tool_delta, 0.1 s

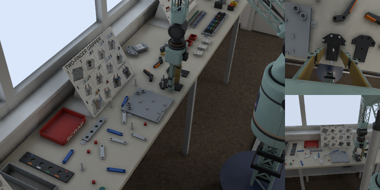R 175 1279 1607, 0 100 0, 43 0 90, 74. Base. Camera 2105, 0 65 76, 100 0 0

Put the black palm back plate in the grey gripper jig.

R500500499500500500460 B500500500
